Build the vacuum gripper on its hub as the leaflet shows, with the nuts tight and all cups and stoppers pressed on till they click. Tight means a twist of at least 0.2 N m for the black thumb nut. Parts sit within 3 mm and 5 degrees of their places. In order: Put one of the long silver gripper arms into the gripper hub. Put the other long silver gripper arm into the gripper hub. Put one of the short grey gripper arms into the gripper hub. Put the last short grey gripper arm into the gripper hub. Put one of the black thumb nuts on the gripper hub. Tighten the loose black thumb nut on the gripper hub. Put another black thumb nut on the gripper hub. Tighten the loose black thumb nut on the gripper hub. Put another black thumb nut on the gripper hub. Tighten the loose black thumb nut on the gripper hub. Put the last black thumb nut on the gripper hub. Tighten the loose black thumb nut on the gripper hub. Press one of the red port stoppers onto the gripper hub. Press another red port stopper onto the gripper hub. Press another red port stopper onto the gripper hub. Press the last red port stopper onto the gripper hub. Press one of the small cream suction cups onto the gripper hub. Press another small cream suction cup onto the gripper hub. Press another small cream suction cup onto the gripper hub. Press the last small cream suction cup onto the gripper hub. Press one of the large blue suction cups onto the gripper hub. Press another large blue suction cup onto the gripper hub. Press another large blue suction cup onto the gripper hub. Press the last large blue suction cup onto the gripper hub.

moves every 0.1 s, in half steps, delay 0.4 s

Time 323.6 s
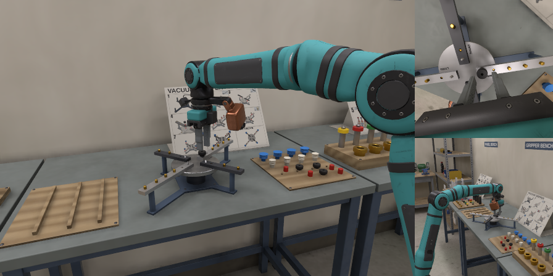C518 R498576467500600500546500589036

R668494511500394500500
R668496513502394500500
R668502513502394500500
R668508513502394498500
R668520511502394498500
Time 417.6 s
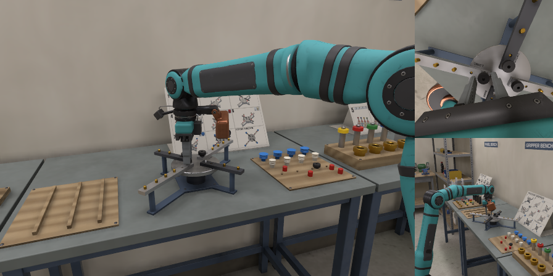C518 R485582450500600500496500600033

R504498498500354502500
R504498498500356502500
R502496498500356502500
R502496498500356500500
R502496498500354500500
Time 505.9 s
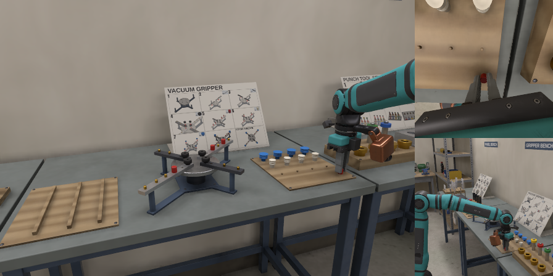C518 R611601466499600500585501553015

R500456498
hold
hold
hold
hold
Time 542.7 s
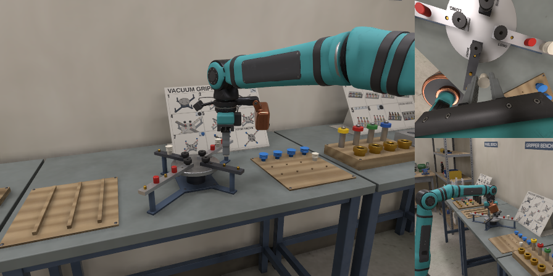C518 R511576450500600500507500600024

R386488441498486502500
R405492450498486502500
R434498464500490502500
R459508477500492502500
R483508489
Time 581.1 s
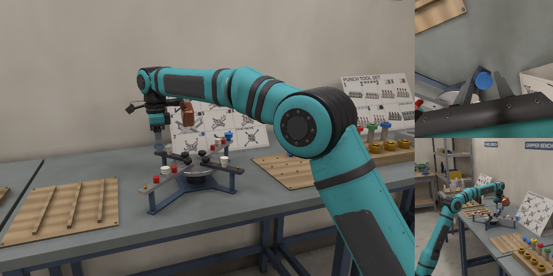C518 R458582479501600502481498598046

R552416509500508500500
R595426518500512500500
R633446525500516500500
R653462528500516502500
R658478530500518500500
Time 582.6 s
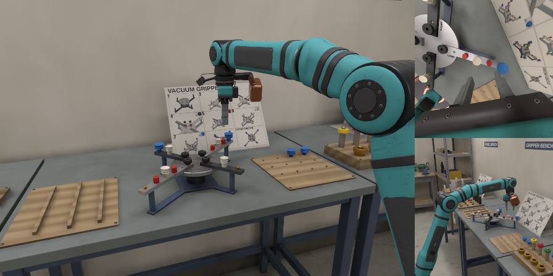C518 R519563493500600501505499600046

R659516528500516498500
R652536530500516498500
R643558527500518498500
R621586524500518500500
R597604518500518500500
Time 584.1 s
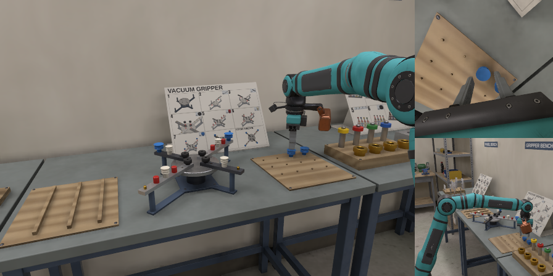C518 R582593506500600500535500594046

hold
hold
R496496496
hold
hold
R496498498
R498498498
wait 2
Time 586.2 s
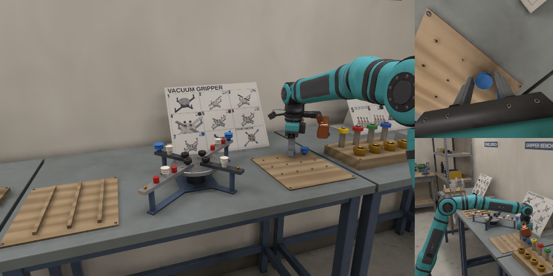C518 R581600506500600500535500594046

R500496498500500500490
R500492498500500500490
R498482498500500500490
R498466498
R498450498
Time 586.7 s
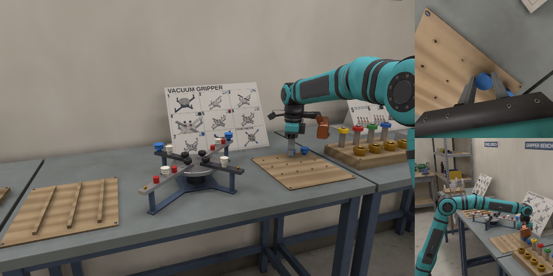C518 R581600506500600500535500594034

R500452496
R500466496
hold
R498494498
hold
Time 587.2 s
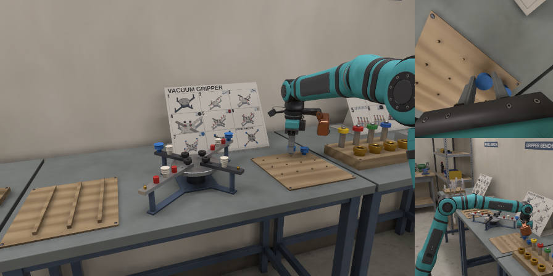C518 R581596506500600500535500594034

hold
R498482498
R494464496500498500500
R487440487502494500500
R471422476502490500500
R447414456500490500500
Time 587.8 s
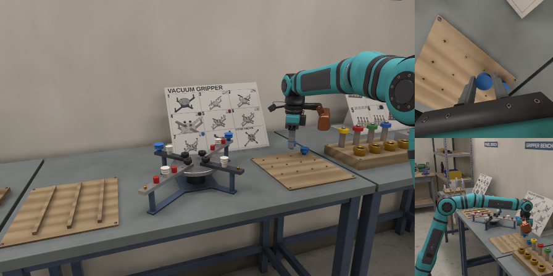C518 R581592506500600500535500594034

R420416439500490500500
R397432421500488500500
R384448410500488500500
R376468406500488500500
R374482404498488502500
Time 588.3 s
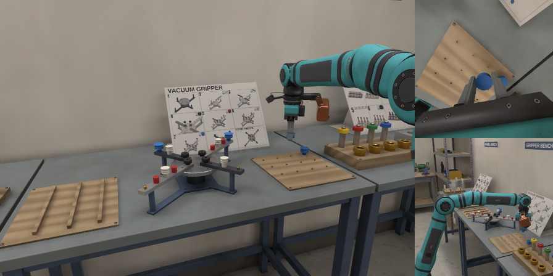C518 R577581503500600500532500595034

R372492402498488502500
R372496402498488502500
R372496400500490502500
R372498402500490502500
R372498402500490502500
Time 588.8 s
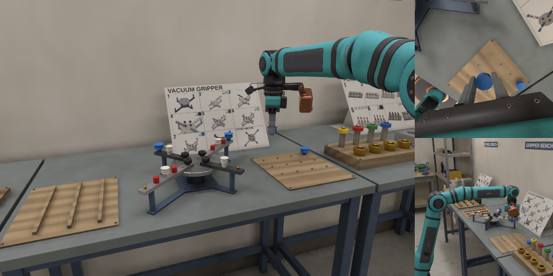C518 R554571486501600501524499597034

R372500402500488500500
R372500402498488500500
R372498402498488502500
R374498402498488502500
R374498402500488502500
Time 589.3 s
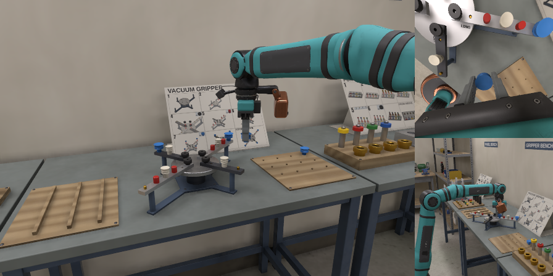C518 R529571465500600501516499599034

R374498402500488502500
R372498402500490502500
R372500402498490502500
R374500404498488502500
R376500404498488502500
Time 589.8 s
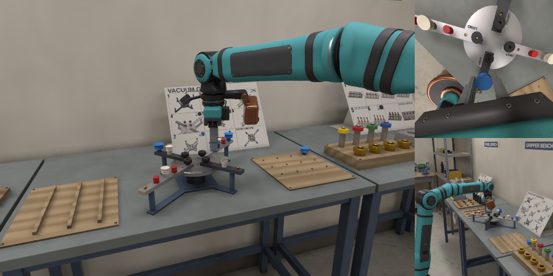C518 R503571445501600500508500600034

R382500408500488502500
R395502419500490502500
R412504432500490502500
R439508452
R462512469498494502500
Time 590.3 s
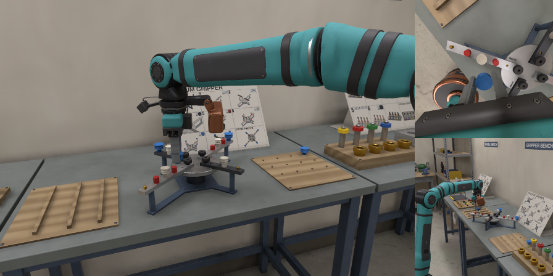C518 R477571425501600500500500600034

R483512485
R494506494
R500500498500500500500
hold
hold
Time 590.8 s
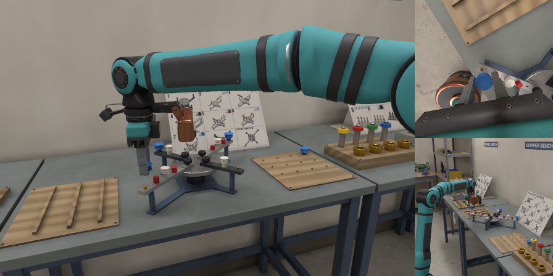C518 R460573412500600500494500600034

hold
hold
R504498498
R506498500
hold
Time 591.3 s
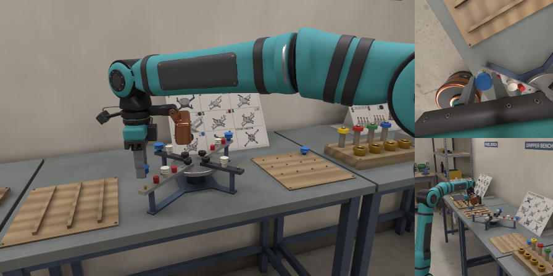C518 R459574411500600500493500600034

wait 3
R504508498
R504520498
R504526498
R504526498
R502524498
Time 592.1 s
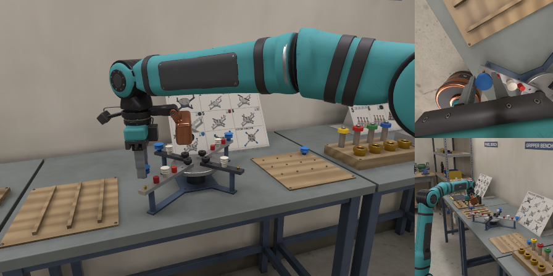C518 R459574411500600500493500600034

R502522498
R502520498
R502520498
R502514498
hold
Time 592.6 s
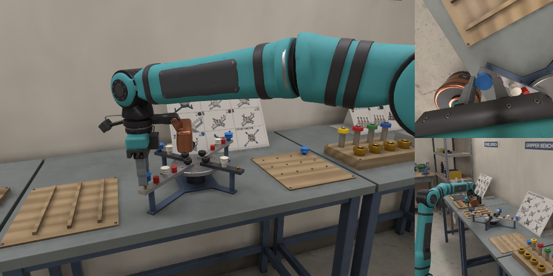C518 R460580411500600500493500600034

hold
R504500500
R504496500
R504494500
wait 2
R504494498500500500514
R504494498500500500512
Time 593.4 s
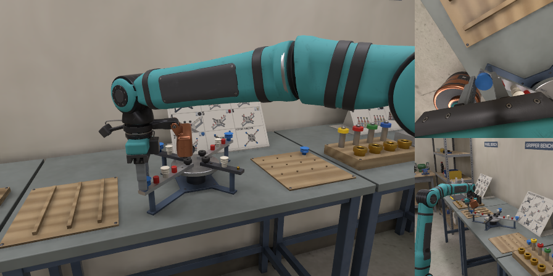C518 R459582411500600500493500600034

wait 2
R502496500
R502482500
R502464500
R508440503500502500500
R517426509500504500500
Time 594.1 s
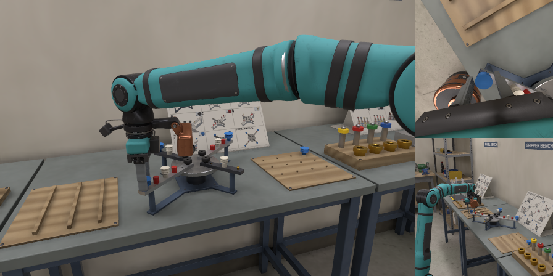C518 R460582411500600500493500600046

R552434533500510500500
R588454558500516500500
R617474578500522500500
R629484586500524500500
R632490591500524500500
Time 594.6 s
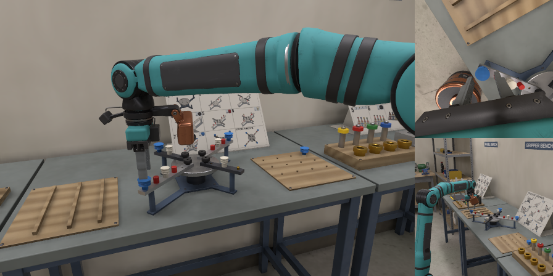C518 R461573412500600500495500600046

R632494591500524500500
R634496591500524500500
R634498591502524498500
R634498591502524498500
R634498591502524498500
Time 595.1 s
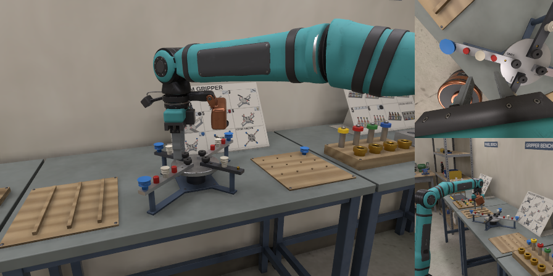C518 R484568429500600500510500600046

R634498591500526498500
R634498591500526498500
R634498593500526498500
R634498593502524500500
R634498591502524500500
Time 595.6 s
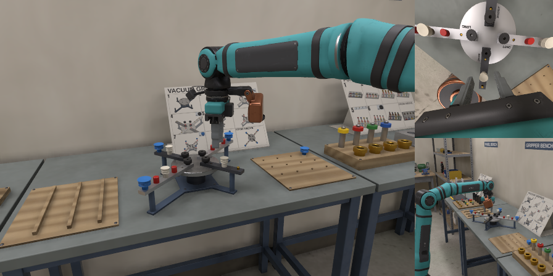C518 R510568448500600500526500596046

R634498591502524498500
R634498591500524498500
R634498593500524498500
R634500593500524498500
R634500593502526498500
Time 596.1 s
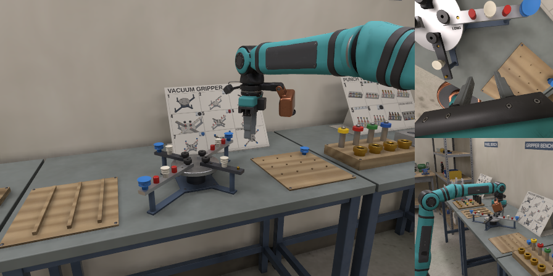C518 R537568468499600500543501590046

R632504591502526498500
R632510591502526498500
R629524588500524498500
R625540586500524498500
R611564577500524500500
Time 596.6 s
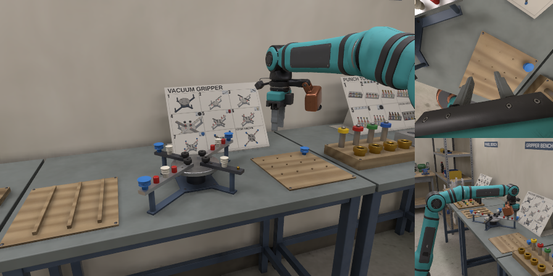C518 R561568485500600499556501583046

R594584564502524500500
R567594544502524498500
R540592527502520498500
R519574513500516498500
R508554505500512498500
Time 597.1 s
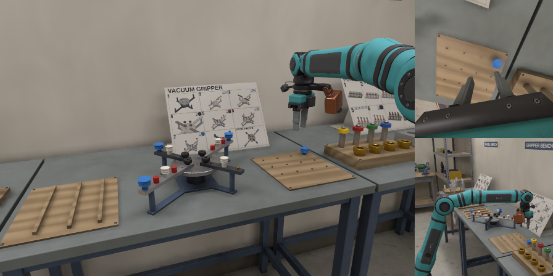C518 R589576505499600499571501570046

R502530500
R500514498
hold
hold
hold
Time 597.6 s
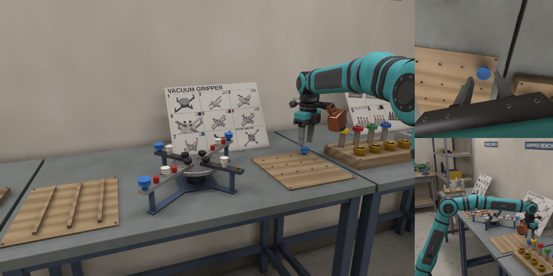C518 R596591510500600500579500561046

hold
hold
hold
R496496496
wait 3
R498498498
hold
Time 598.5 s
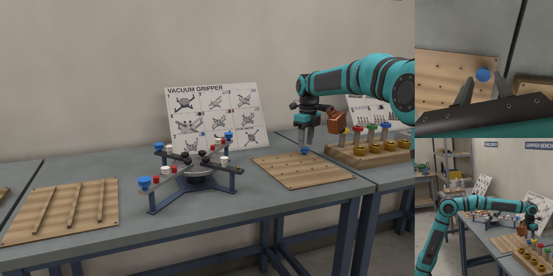C518 R596593511500600500580500560046

hold
R498510498502500502500
R498522500
R498530500
R498530498
R498524498
R498516496
hold
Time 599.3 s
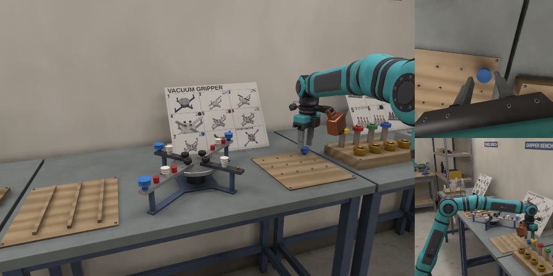C518 R595595510500600500580500560046

R500502498
hold
R500498498500500500460
R498496498500500500460
R498496498500500500460
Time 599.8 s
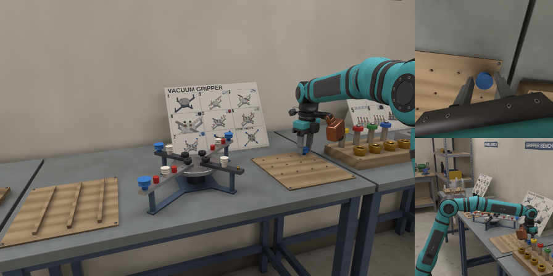C518 R595600510499600500580500560046

R498496498500500500490
R500492498500500500490
R500482498500500500490
R500466498
R498450498
R498450498
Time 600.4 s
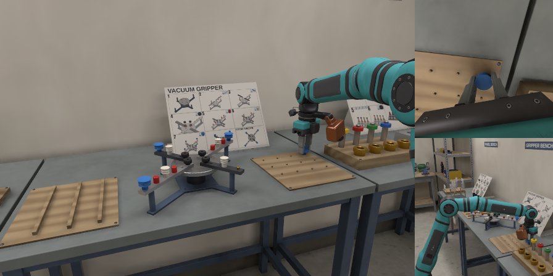C518 R595600510499600500580500560032

R498466498
hold
hold
hold
R489488487
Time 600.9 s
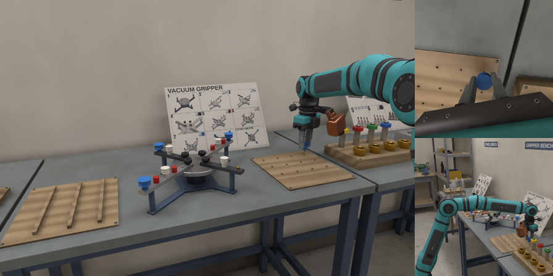C518 R595594511499600500580500560032

R477480477500496500500
R457472457502494500500
R438468440500490500500
R415466416500490500500
R398466399500488500500
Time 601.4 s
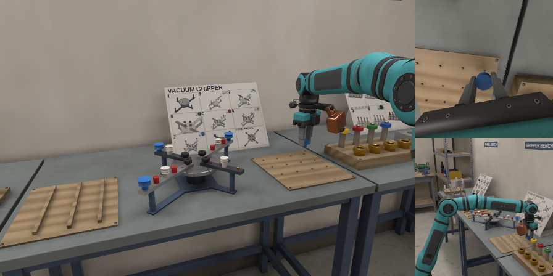C518 R595592510499600500580501560032

R387464389500488500500
R381464384500488500500
R379466384500490500500
R377468382498490500500
R377468382498488500500
